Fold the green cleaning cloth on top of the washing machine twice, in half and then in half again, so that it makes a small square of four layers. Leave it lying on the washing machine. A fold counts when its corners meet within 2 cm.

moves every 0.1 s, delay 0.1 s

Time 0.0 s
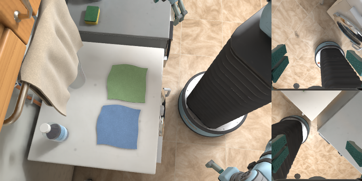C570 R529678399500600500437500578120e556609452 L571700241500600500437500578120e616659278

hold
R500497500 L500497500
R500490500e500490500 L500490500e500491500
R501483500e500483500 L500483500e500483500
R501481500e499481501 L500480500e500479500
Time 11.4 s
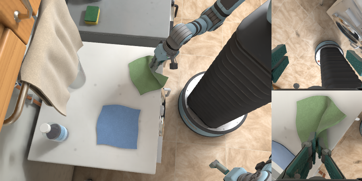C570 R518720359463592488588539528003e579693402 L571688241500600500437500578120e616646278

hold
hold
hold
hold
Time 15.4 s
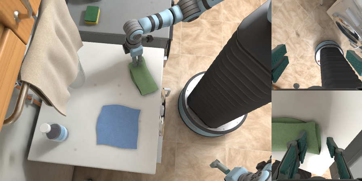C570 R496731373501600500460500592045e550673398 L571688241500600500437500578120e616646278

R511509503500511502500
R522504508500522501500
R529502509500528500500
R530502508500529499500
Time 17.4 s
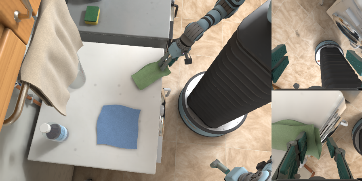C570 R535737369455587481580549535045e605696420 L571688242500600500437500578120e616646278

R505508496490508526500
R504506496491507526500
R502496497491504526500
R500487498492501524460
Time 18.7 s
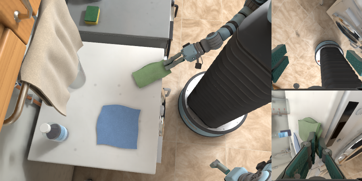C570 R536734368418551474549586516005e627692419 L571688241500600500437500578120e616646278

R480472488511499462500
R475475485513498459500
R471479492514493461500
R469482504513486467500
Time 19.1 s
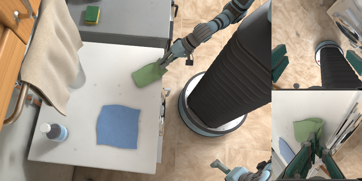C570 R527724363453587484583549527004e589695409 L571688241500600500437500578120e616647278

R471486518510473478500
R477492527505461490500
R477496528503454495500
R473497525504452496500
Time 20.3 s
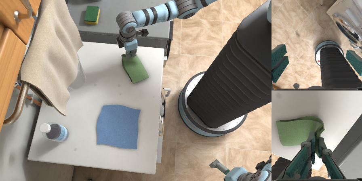C570 R488720374499600503449497586005e544663392 L571688241500600500437500578120e616646278

R476498473507451510500
R481498469505451510500
R487499466503451509500
R492499464501451508500
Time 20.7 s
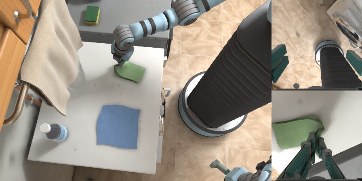C570 R479719362484598507407483534004e544659383 L571688241500600500437500578120e616646278

R496499474500465505500
R499500487499483502500
R499500497499495501500
hold
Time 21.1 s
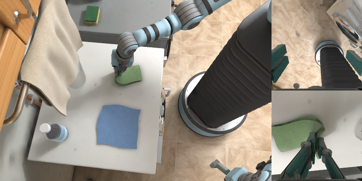C570 R478719354477597499403477495004e545660381 L571688241500600500437500578120e616646278

hold
R509501502500496507500
R518501504499492514500
R525503505498490518500
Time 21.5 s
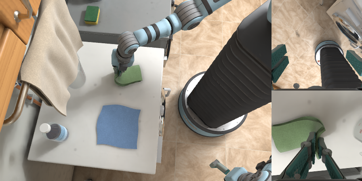C570 R480719354470595497405470492004e552672387 L571688241500600500437500578120e616646278

R529506507497490521500
R532509507496490524500
R534511507495492526500
R533513507494494526500
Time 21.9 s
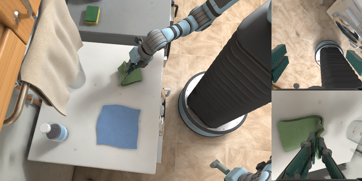C570 R492721357443581487421442482005e574691402 L571688241500600500437500578120e616646278

R531515507494495526500
R527515507494496524500
R522515505494497520500
R518513503495498516500
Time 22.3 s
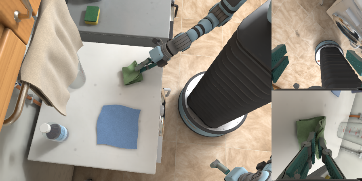C570 R503727360421557477446418484005e597697412 L571688241500600500437500578120e616646278

R511508501497498509500
hold
hold
hold
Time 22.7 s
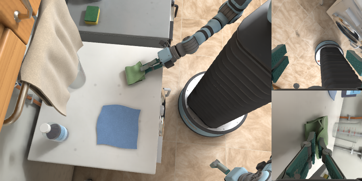C570 R507730361416547473455412486005e602697414 L571688241500600500437500578120e616646278

R501501497500503501500
R503500494500506501514
R502497494500505500500
R501494497500502500516
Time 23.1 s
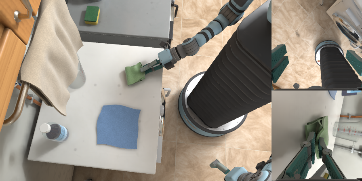C570 R508730359414547478455412488014e604697409 L571688241500600500437500578120e616646278

R507494501
R515496505500500500504
R520497506
R521496506500500500515
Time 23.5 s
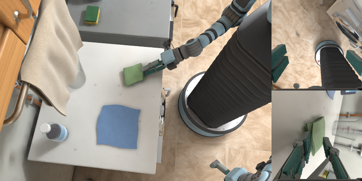C570 R512728360414547478454412488030e609697411 L571688241500600500437500578120e616646278

R518484505501500496500
R514470503502500492522
R508460501503500489500
R502460500503500489500
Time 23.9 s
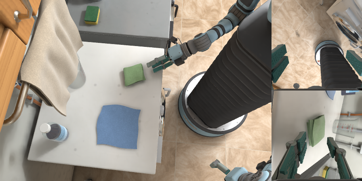C570 R519719362418554479448416487059e611697411 L571688241500600500437500578120e616646278

R499474499502500492500
R499490499
hold
hold
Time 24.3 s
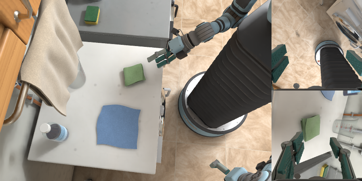C570 R519710362424562481440421485060e606697409 L571688241500600500437500578120e616646278

hold
hold
hold
hold
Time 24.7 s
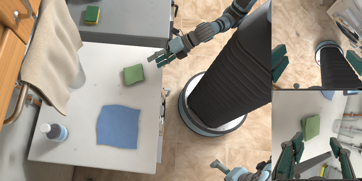C570 R519710362424561481440421485060e606697409 L571688241500600500437500578120e616646278

hold
hold
hold
hold
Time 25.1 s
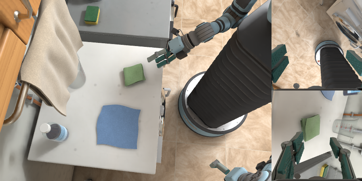C570 R519710362424561481440421485060e606697409 L571688241500600500437500578120e616646278

hold
hold
hold
hold
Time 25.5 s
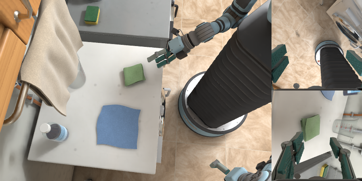C570 R519710362424561481440421485060e606697409 L571688241500600500437500578120e616646278

done
